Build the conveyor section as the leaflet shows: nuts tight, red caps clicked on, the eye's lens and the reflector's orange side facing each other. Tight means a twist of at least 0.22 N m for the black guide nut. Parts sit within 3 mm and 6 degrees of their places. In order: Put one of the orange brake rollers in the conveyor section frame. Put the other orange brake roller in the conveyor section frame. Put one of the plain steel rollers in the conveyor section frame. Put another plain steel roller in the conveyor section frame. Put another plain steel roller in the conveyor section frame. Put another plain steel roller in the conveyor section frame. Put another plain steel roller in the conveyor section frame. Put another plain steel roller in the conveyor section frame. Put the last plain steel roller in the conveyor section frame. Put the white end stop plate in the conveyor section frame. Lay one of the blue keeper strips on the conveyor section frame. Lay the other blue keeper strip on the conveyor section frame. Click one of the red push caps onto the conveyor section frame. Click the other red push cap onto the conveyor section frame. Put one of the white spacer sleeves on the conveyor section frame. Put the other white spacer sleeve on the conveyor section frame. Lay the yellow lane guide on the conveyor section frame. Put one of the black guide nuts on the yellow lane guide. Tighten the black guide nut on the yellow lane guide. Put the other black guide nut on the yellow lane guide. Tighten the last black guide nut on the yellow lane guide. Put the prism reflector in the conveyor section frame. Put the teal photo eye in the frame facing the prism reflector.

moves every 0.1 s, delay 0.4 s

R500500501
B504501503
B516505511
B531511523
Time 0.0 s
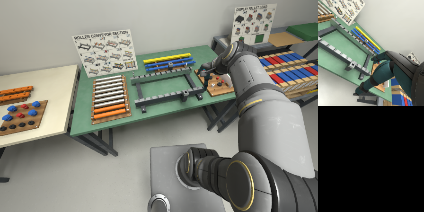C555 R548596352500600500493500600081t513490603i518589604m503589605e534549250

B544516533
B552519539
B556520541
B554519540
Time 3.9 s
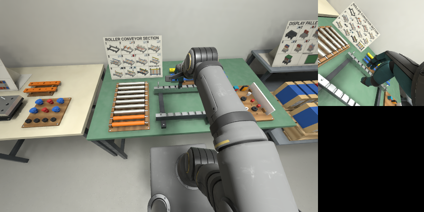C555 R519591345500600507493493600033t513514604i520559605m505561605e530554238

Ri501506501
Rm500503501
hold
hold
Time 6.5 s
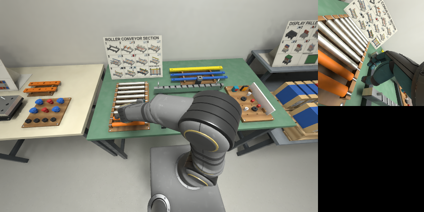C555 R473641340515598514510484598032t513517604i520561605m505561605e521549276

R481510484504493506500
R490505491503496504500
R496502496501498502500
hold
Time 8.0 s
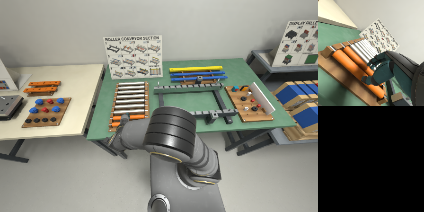C555 R453652328498594534494466594032t513517604i520561605m505561605e503555272

R501500500500500500500
hold
hold
hold
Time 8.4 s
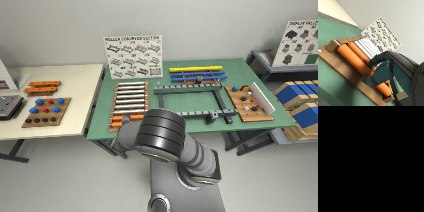C555 R453658328497594534493466594032t513517604i520561605m505561605e499558273

hold
Rt500504500i500497500m500496500
Rt500505500i500495500m500495500
Rt500505500m500495500
Rt500505500i500495500m500495500
Rt500504500i500499500m500499500
Rt499500500m500499499
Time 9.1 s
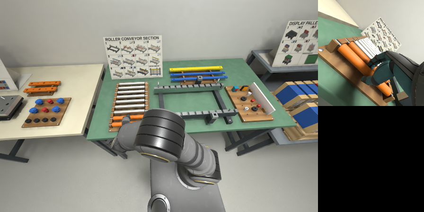C555 R453658328497594534493466594032t513517604i520561605m505561605e499558273

Rt500505498i499497499m500496498
Rt501510497i499494498m500493497
Rt501513496i499493498m500492497
hold
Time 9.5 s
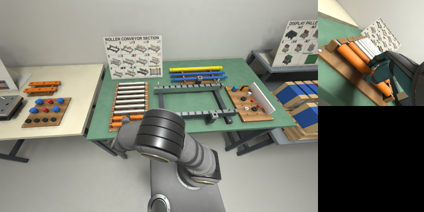C555 R453658328497594534493466594022t513522605i520557605m505557606e499558273

R501497501m499493498
R501490501
R501481501
R501474501
R503469502500502500500
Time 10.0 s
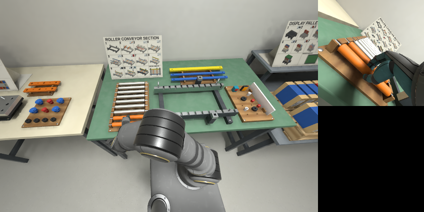C555 R453658328497594534493466594019t513524604i520556605m506556605e499558273

R512464507500507500500
R524460513499514500500
R539462520498523500500
R550468526497530500500
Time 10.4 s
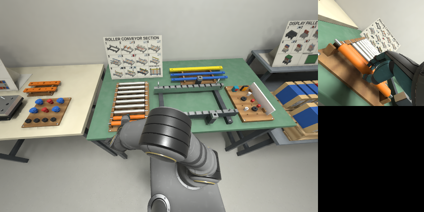C555 R453654328497594534493466594019t513524604i520556605m505555605e503556273

R556477530497534500500
R558484531497535501500
R559489531497536501500
R560493531497536501500
